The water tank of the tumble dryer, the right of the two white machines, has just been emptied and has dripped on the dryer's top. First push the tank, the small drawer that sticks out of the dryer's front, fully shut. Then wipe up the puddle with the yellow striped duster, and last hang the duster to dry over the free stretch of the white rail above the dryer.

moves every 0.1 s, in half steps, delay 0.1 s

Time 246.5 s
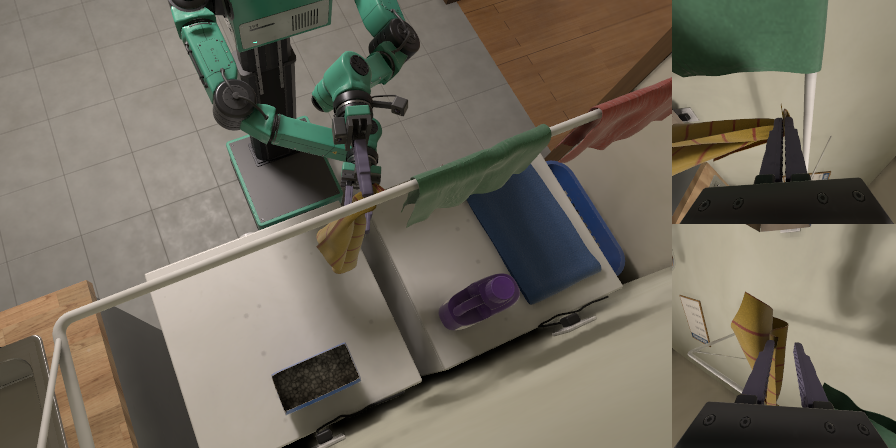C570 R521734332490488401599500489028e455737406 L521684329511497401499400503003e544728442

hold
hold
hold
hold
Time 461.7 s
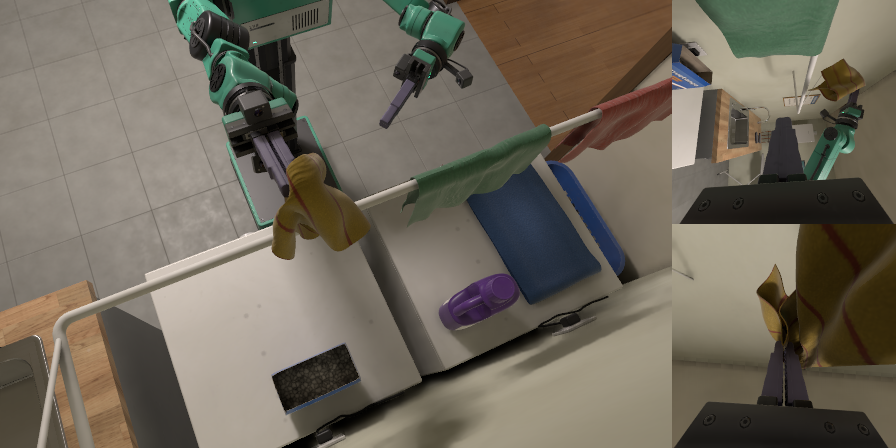C570 R493622305535457417592500539002e454692411 L530693368447500415500400500000e573745472

hold
hold
hold
hold
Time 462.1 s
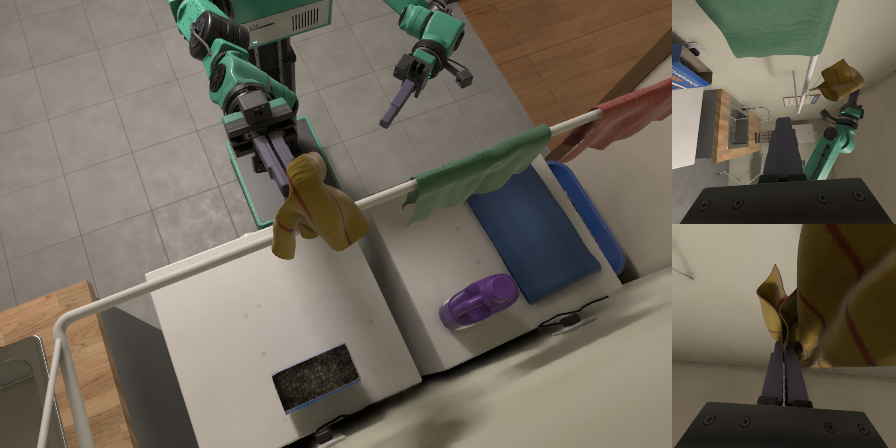C570 R493622305535457417592500539002e454692411 L530693368447500415500400500000e573745472

hold
R500508502
R502516500502500500500e504504500
R504520498
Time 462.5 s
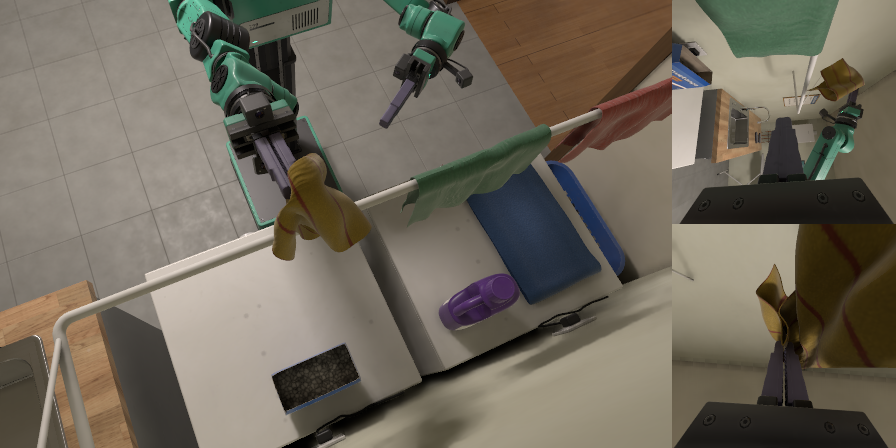C570 R494624304535457417592500538002e454693411 L530693368447500415500400500000e573745472

R502520498502498502500
R502518498502498502500
R500518498502500502500
R500518498502502502500e493518489
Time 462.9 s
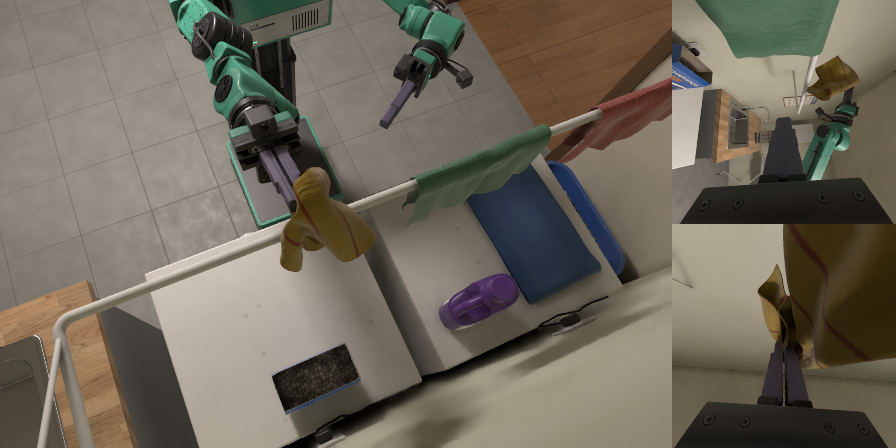C570 R495628302536459416592501539002e455694411 L530693368447500415500400500000e573745472

R498516500500502504500e491518487
R496510502495504512500e495512492
R496504504492508519500e498506496
R497500508490512525500
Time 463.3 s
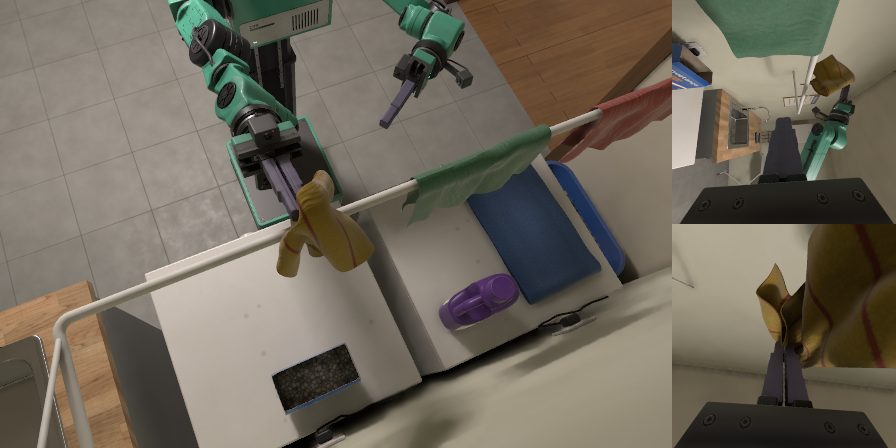C570 R495630301536460416593510535002e454696409 L530693368447500415500400500000e573745472

R495498508488514527500
R495498508486514529500
R497498508486514529500
R497500506488514529500
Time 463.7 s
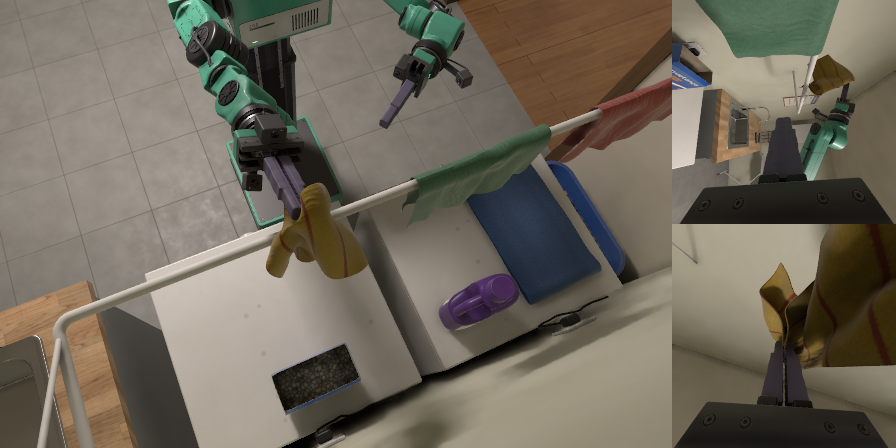C570 R495630301536459416592533523002e453697409 L530693368447500415500400500000e573745472

R497500508488514529500
R495500508487516531500
R495500506487514531500
R495498506486514529500
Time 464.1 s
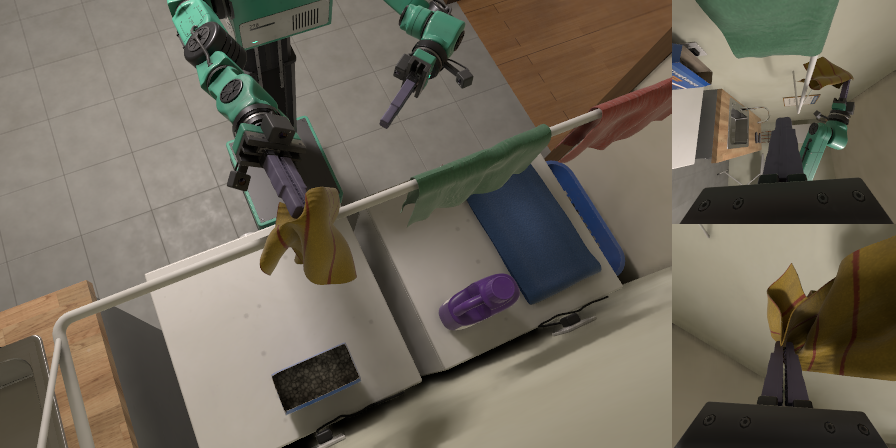C570 R495630301536460416583555509002e452697408 L530693368447500415500400500000e573745472

R495498508488514529500
R497498510488514529500
R495500508486514529500
R495500506486514529500
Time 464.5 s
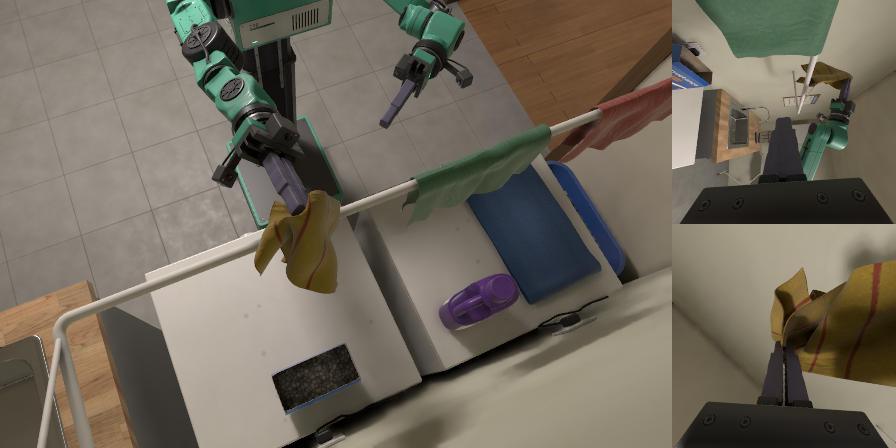C570 R496630301536460416569572495002e451697408 L530693368447500415500400500000e573745472

R495500506488514529500
R497498508488514529500
R497498508486514529500
R497498508486514529500
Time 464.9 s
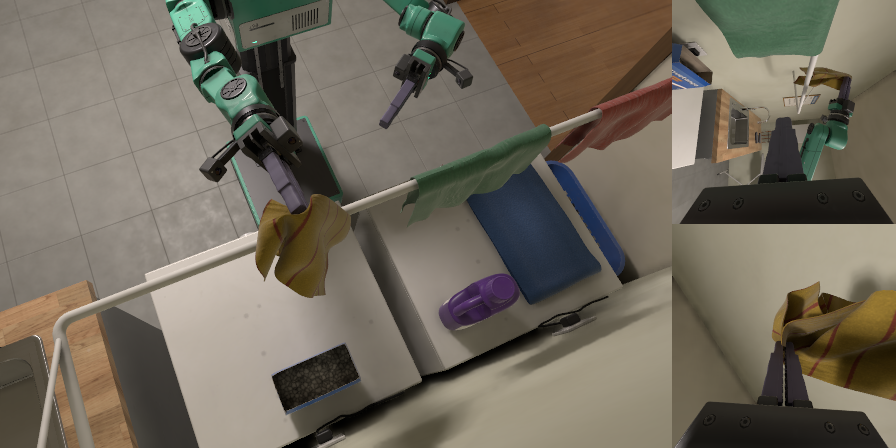C570 R495630301536459416550584481002e451696408 L530693368447500415500400500000e573745472

R497500508488514529500
R497500508490512523500
R495498508493508517500
R495498508497504508500
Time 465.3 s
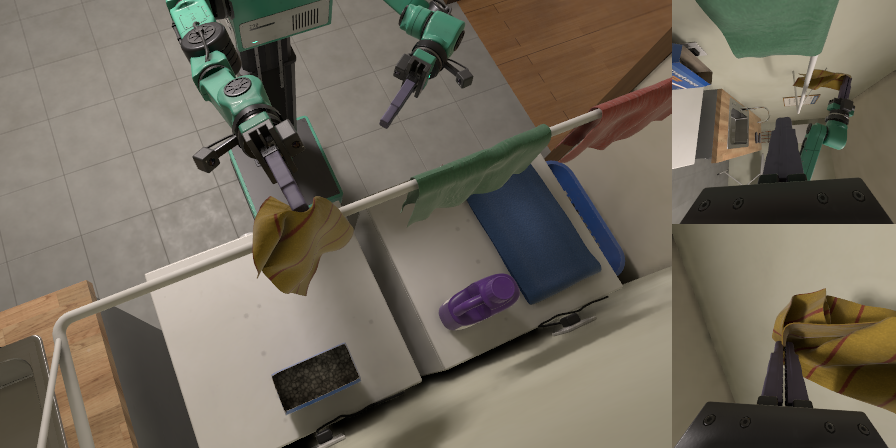C570 R495630301535460416533590471002e450696408 L530693368447500415500400500000e573745472

hold
hold
R497500508
hold
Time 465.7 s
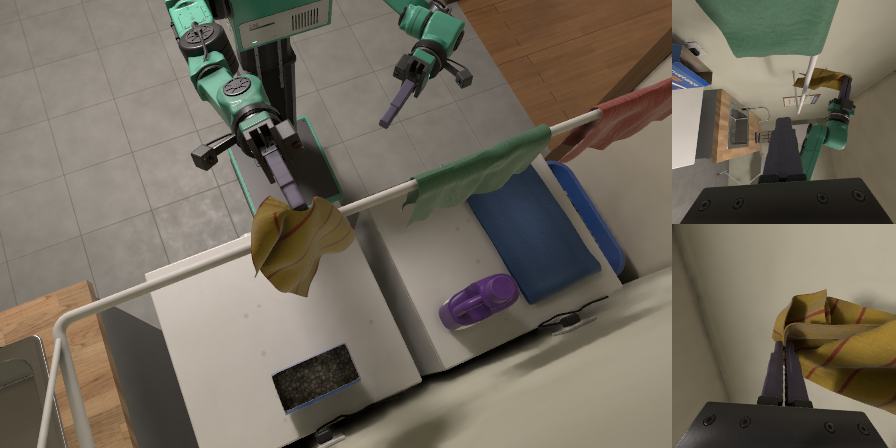C570 R495630301535460416532590470002e449696407 L530693368447500415500400500000e573745472

hold
hold
hold
hold
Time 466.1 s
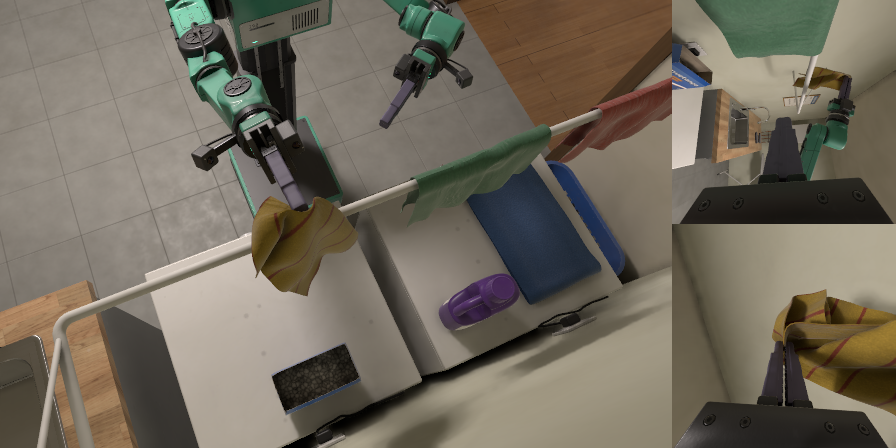C570 R495630301535460416532590470002e449697407 L530693368447500415500400500000e573745472

hold
hold
hold
hold
